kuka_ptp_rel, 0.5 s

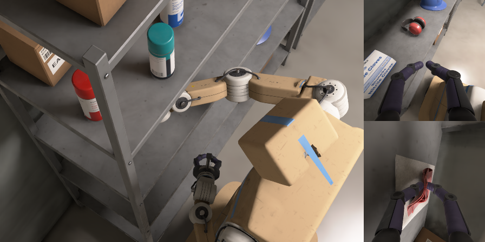R joints 69 -6 -66 57 -16 -55 74, 655 38 988, 84 19 -50, 49 11 87, 2, tips 0 -9 147, 0 10 148. L joints 0 5 -44 104 -24 -48 99, 298 -73 769, 36 -67 -65, -88 -47 0, 4, tips 0 11 146, 0 -9 147. Torso joints 489. Camera 8 523 2578, 23 -34 -91, -83 -56 0

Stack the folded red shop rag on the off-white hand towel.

R: PTP_REL {A1 -0.02, A2 0.22, A3 0.27, A4 0.44, A5 -0.24, A6 -0.25, A7 -0.03}
R: GRIP(0.0)
R: SET_thumb({thumb_x 0.0, thumb_y -2.0, thumb_z 1.0})
R: SET_index({index_x 0.0, index_y 2.0, index_z 1.9})
L: GRIP(4.2)
